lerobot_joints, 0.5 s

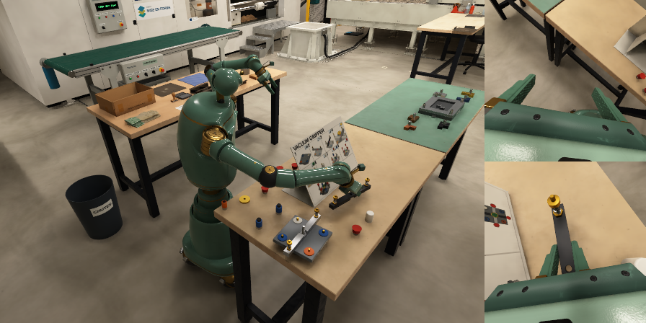R joints 87 39 -71 54 -104 66 -49, 735 -303 55, 50 38 -78, 61 -79 0, 25. L joints 71 123 -36 129 -85 74 -13, 370 435 277, 61 -10 -79, -17 -99 0, 110. Torso joints 257. Base. Camera 346 -1427 953, -9 83 -55, 100 8 -5
{"right_j1.pos": 86.5, "right_j2.pos": 39.1, "right_j3.pos": -70.8, "right_j4.pos": 53.5, "right_j5.pos": -104.0, "right_j6.pos": 65.8, "right_j7.pos": -49.1, "right_grip.pos": 23, "left_j1.pos": 71.4, "left_j2.pos": 122.8, "left_j3.pos": -35.9, "left_j4.pos": 128.9, "left_j5.pos": -85.0, "left_j6.pos": 74.3, "left_j7.pos": -13.4, "left_grip.pos": 100, "t1.pos": 257.3, "forward.pos": 0.0, "left.pos": 0.0, "turn_left.pos": 0.0}

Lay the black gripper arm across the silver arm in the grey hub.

{"right_j1.pos": 89.2, "right_j2.pos": 50.1, "right_j3.pos": -71.9, "right_j4.pos": 70.2, "right_j5.pos": -111.2, "right_j6.pos": 66.6, "right_j7.pos": -29.4, "right_grip.pos": 0, "left_j1.pos": 71.4, "left_j2.pos": 122.9, "left_j3.pos": -35.9, "left_j4.pos": 129.0, "left_j5.pos": -85.0, "left_j6.pos": 74.3, "left_j7.pos": -13.4, "left_grip.pos": 100, "t1.pos": 257.4, "forward.pos": 0.2, "left.pos": 0.0, "turn_left.pos": 0.0}
